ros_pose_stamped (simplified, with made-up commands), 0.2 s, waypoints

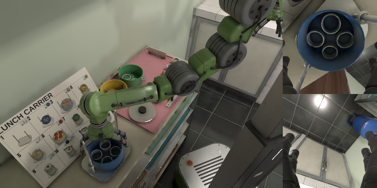R 409 -397 201, 0 0 -100, 42 91 0, 126, tips 18 -74 147, 18 74 147, -18 74 147, -18 -74 147. L 87 675 95, 0 1 -100, -16 -99 -1, 126, tips 19 87 138, 18 -87 138, -18 -87 138, -18 87 139. Base. Camera -384 700 859, 65 -25 -72, -36 -93 0
right_pose: {position: {x: 0.4090, y: -0.3968, z: 0.2015}, orientation: {x: -0.217, y: -0.976, z: -0.001, w: 0.000}}
right_gripper: {position: 0.1261}
right_thumb: {thumb_x: 0.0184, thumb_y: -0.0738, thumb_z: 0.1467}
right_index: {index_x: 0.0184, index_y: 0.0737, index_z: 0.1467}
right_middle: {middle_x: -0.0184, middle_y: 0.0737, middle_z: 0.1467}
right_ring: {ring_x: -0.0184, ring_y: -0.0737, ring_z: 0.1467}
left_pose: {position: {x: 0.0871, y: 0.6754, z: 0.0947}, orientation: {x: -0.997, y: 0.080, z: 0.002, w: 0.005}}
left_gripper: {position: 0.1261}
left_thumb: {thumb_x: 0.0185, thumb_y: 0.0870, thumb_z: 0.1381}
left_index: {index_x: 0.0184, index_y: -0.0867, index_z: 0.1384}
left_middle: {middle_x: -0.0184, middle_y: -0.0875, middle_z: 0.1382}
left_ring: {ring_x: -0.0184, ring_y: 0.0874, ring_z: 0.1385}
base: {forward: 0.0000, left: 0.0000, turn_left: 0.000}

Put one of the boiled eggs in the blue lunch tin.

right_pose: {position: {x: 0.4091, y: -0.3968, z: 0.2014}, orientation: {x: -0.217, y: -0.976, z: -0.001, w: 0.001}}
right_index: {index_x: 0.0184, index_y: 0.0736, index_z: 0.1467}
right_middle: {middle_x: -0.0184, middle_y: 0.0736, middle_z: 0.1467}
right_ring: {ring_x: -0.0184, ring_y: -0.0736, ring_z: 0.1467}
left_pose: {position: {x: 0.0872, y: 0.6743, z: 0.1250}, orientation: {x: -0.997, y: 0.080, z: 0.002, w: 0.003}}
left_thumb: {thumb_x: 0.0185, thumb_y: 0.0869, thumb_z: 0.1381}
left_index: {index_x: 0.0184, index_y: -0.0867, index_z: 0.1383}
left_middle: {middle_x: -0.0184, middle_y: -0.0873, middle_z: 0.1382}
left_ring: {ring_x: -0.0184, ring_y: 0.0876, ring_z: 0.1386}
base: {forward: 0.0001, left: -0.0001, turn_left: 0.000}
